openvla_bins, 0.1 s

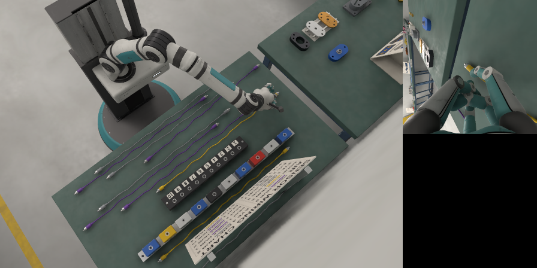R 326 -176 1418, 57 -23 79, -79 12 60, 21, tips 0 20 114, 13 -5 147, -15 -15 89, -8 12 146, -23 -8 146. Base. Camera 1311, -1 -34 -94

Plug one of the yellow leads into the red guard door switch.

129 129 134 128 128 128 43 128 128 128 128 128 128 128 128 128 128 128 128 128 128 128 128 128 128
